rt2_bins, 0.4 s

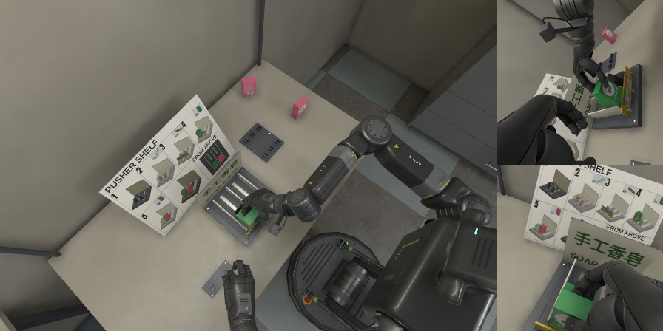R 506 150 126, 1 36 -93, 100 -1 1, 24, tips 16 26 124, 24 65 126, 6 65 125, -10 43 56, -22 42 51. L 416 320 191, 43 -5 -90, -54 79 -30, 39, tips 15 -19 124, 24 -74 125, 6 -74 125, -10 -40 66, -21 -39 60. Base. Camera 405 287 995, 24 -28 -93, -76 -65 0

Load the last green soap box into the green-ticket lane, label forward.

0 128 128 129 128 128 128 187 124 98 140 131 145 134 128 142 134 128 128 128 128 128 128 128 128 128 128 128 128 150 128 128 128 128 128 128 128 128 128 128 128 128 128 128 128 128 128 128
